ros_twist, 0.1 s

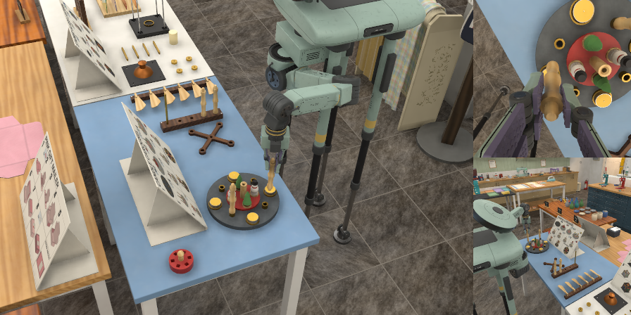R 487 450 190, 0 -1 -100, 92 -40 0, 18. Base. Camera 1093 1553 1430, -29 -66 -70, -92 38 2

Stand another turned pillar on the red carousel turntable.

twist: {linear: {x: 0.078, y: 0.060, z: -0.023}, angular: {x: 0.00, y: 0.02, z: 0.16}}
gripper: {position: 0.000}
cmd_vel: {linear: {x: 0.000, y: 0.000}, angular: {z: 0.00}}
